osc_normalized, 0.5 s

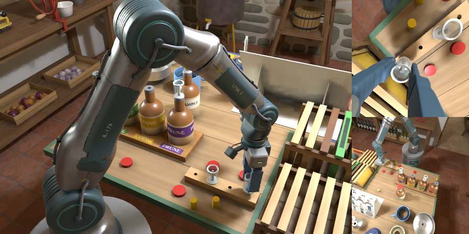R 251 -429 89, 0 0 -100, 99 15 0, 35. Base. Camera -410 -293 829, 79 9 -61, 8 -100 -4

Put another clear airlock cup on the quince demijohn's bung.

[-0.002, -0.002, 0.110, 0.000, 0.000, 0.000, 0.44, 0.000, 0.000, 0.000]
